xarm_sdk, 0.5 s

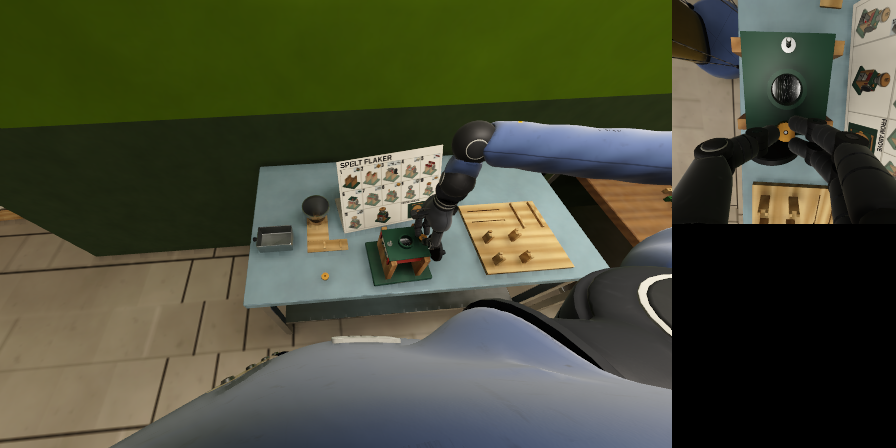R 467 -388 178, 0 0 -100, 99 -11 0, 10, tips 0 -17 175, 15 15 177, -15 17 177. Base. Camera 123 -23 886, 53 -11 -84, -20 -98 0
arm.set_servo_cartesian([466.8, -388.2, 177.9, 179.7, 0.1, 83.7])
arm.set_gripper_position(58)
arm.move_thumb(0.0, -16.9, 175.3)
arm.move_index(15.2, 14.8, 177.3)
arm.move_middle(-15.2, 17.2, 177.2)
base.move(0.0, 0.0, 0.0)

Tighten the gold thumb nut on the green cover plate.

arm.set_servo_cartesian([467.1, -388.6, 181.9, 179.8, 0.0, 93.9])
arm.set_gripper_position(119)
arm.move_thumb(0.0, -23.2, 176.6)
arm.move_index(15.2, 21.0, 177.5)
arm.move_middle(-15.2, 21.4, 177.7)
base.move(0.1, 0.0, 0.0)
